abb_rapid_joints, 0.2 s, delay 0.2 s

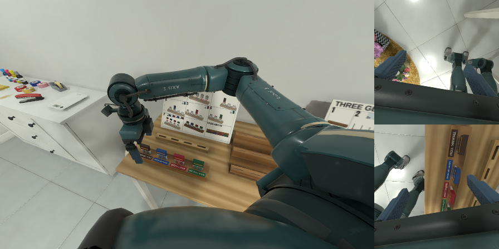R joints 94 22 -91 103 -86 90 20, 415 -37 197, 0 0 -100, 87 -49 0, 110. L joints 84 85 -76 120 94 -97 36, 352 378 213, 0 0 -100, 0 -100 0, 110. Torso joints 387. Base. Head -28 42. Camera 103 -39 542, 65 -35 -67, -47 -88 0
T_ROB_R: MoveAbsJ [94.1,22.4,-90.6,102.6,-86.3,90.0,19.6], vmax, fine, tool0;
T_ROB_R: g_MoveTo 109.7;
T_ROB_L: MoveAbsJ [84.0,84.7,-76.0,120.3,93.6,-97.1,35.7], vmax, fine, tool0;
T_ROB_L: g_MoveTo 110.0;
Set_torso [387.0];
Set_base [0.0,0.0,0.0];
Set_head [-28.1,42.1];

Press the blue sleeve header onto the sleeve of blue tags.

T_ROB_R: MoveAbsJ [94.6,21.3,-90.1,102.3,-85.7,90.5,18.3], vmax, fine, tool0;
